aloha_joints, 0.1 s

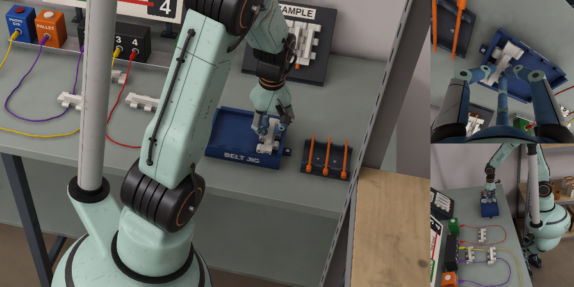R joints -27 7 125 -9 34 -104, 336 170 85, 8 3 -100, -72 69 -4, 15, tips 0 -21 147, 11 7 144, -11 7 144. Torso joints 237. Base. Camera -343 -640 1054, 39 60 -70, 86 -51 4
[-0.463, 0.126, 2.185, -0.152, 0.600, -1.808, 0.11, 0.000, -0.021, 0.147, 0.011, 0.007, 0.144, -0.011, 0.007, 0.144, 0.237, 0.000, 0.000, 0.000]

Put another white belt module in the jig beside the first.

[-0.543, 0.126, 2.121, -0.161, 0.681, -1.827, 0.15, 0.000, -0.022, 0.147, 0.015, 0.009, 0.145, -0.016, 0.010, 0.146, 0.237, 0.000, 0.000, 0.000]
